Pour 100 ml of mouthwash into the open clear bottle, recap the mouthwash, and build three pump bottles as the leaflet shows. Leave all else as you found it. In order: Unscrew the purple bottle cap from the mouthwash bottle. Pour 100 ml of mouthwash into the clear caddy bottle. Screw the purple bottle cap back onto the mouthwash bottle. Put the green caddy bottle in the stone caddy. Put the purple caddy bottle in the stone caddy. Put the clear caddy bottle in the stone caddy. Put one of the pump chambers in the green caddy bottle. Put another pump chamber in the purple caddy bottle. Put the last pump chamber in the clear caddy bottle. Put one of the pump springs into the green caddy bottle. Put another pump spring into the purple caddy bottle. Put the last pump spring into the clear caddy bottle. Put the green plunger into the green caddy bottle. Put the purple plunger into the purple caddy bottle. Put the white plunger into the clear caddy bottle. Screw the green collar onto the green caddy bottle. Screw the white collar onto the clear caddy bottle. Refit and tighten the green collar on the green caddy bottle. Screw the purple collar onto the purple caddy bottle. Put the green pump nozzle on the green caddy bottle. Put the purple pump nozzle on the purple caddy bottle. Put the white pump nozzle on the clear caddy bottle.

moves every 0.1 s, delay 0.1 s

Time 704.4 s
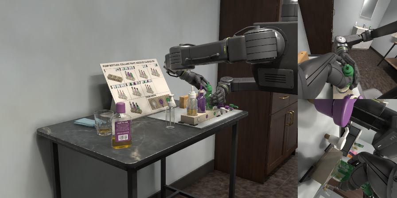C512 R570579614410530469533500405045t512510605i517567605m503567605r490567602l477574592e671554628 L569561613558564449440491421011t509471603i514433602m505463553r491464547l482465542e531520545

hold
hold
hold
hold
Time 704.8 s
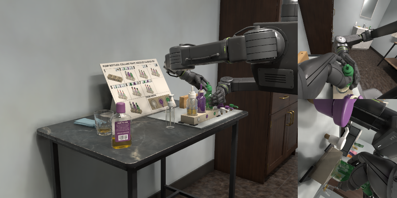C512 R570579614410530469533500405045t512510605i517567605m503567605r490567602l477574592e671554628 L569561613558564449440491421011t509471603i514433602m505463553r491464547l482465542e531520545

hold
hold
hold
hold
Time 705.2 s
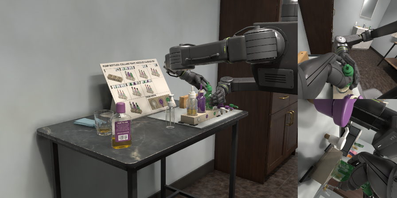C512 R570579614410530469533500405045t512510605i517567605m503567605r490567602l477574592e671554628 L569561613558564449440491421011t509471603i514433602m505463553r491464547l482465542e531520545

hold
hold
hold
hold
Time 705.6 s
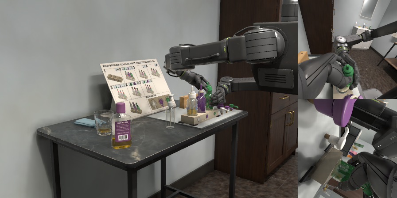C512 R570579614410530469533500405045t512510605i517567605m503567605r490567602l477574592e671554628 L569561613558564449440491421011t509471603i514433602m505463553r491464547l482465542e531520545

hold
hold
hold
hold
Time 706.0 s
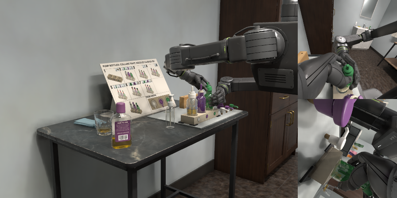C512 R570579614410530469533500405045t512510605i517567605m503567605r490567602l477574592e671554628 L569561613558564449440491421011t509471603i514433602m505463553r491464547l482465542e531520545

hold
hold
hold
hold
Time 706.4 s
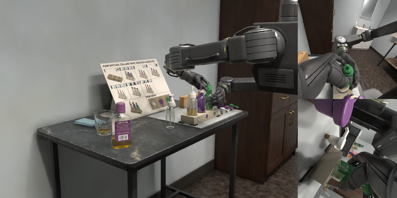C512 R570579614410530469533500405045t512510605i517567605m503567605r490567602l477574592e671554628 L569561613558564449440491421011t509471603i514433602m505463553r491464547l482465542e531520545

hold
hold
hold
hold
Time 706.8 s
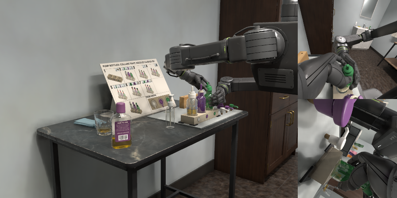C512 R570579614410530469533500405045t512510605i517567605m503567605r490567602l477574592e671554628 L569561613558564449440491421011t509471603i514433602m505463553r491464547l482465542e531520545

hold
hold
hold
hold
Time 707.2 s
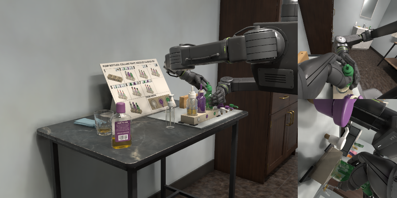C512 R570579614410530469533500405045t512510605i517567605m503567605r490567602l477574592e671554628 L569561613558564449440491421011t509471603i514433602m505463553r491464547l482465542e531520545

hold
hold
hold
hold
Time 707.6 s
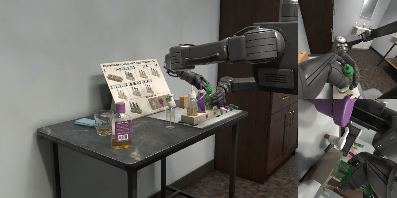C512 R570579614410530469533500405045t512510605i517567605m503567605r490567602l477574592e671554628 L569561613558564449440491421011t509471603i514433602m505463553r491464547l482465542e531520545

hold
hold
hold
hold
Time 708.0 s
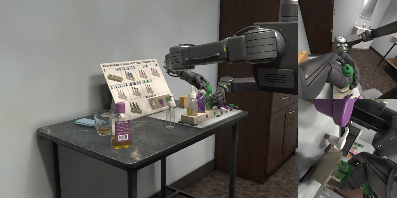C512 R570579614410530469533500405045t512510605i517567605m503567605r490567602l477574592e671554628 L569561613558564449440491421011t509471603i514433602m505463553r491464547l482465542e531520545

hold
hold
hold
hold
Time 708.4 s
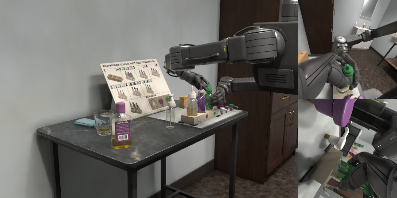C512 R570579614410530469533500405045t512510605i517567605m503567605r490567602l477574592e671554628 L569561613558564449440491421011t509471603i514433602m505463553r491464547l482465542e531520545

L500500498501500503500e499494500
L500499498503500505500e496491498
L501499498505500508500
L501499498506500509500
